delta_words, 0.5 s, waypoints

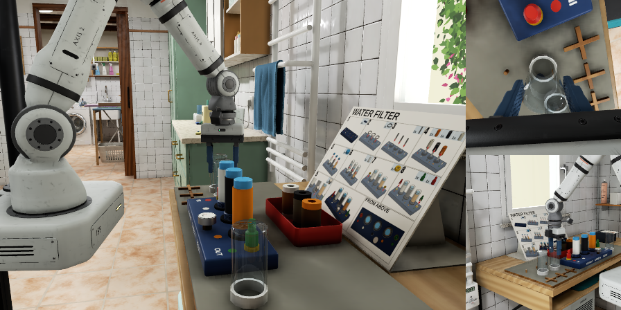R -27 208 947, 0 100 0, -100 0 7, 55. Base. Camera 309, 0 18 98, 100 0 0

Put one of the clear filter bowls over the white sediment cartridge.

R up 10 away 2 close 14 B500500500
